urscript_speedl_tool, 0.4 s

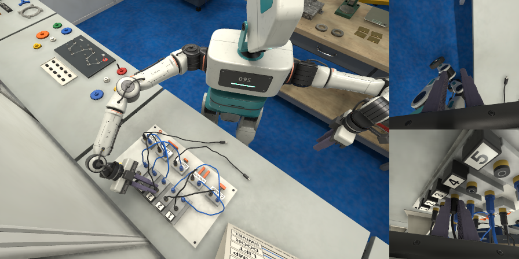R -171 849 191, 70 69 -19, 26 0 97, 14. L 502 710 335, -7 100 5, -60 0 -80, 27. Base. Camera 1767, 0 87 49, 100 0 0

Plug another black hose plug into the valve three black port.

speedl(in_tool([0.002, 0.000, 0.002, 0.00, 0.00, 0.00]), a=5) # right
rq_move(196) # right
speedl(in_tool([0.000, 0.000, 0.000, 0.00, 0.00, 0.00]), a=5) # left
rq_move(200) # left
set_base([0.000, 0.000, 0.000])
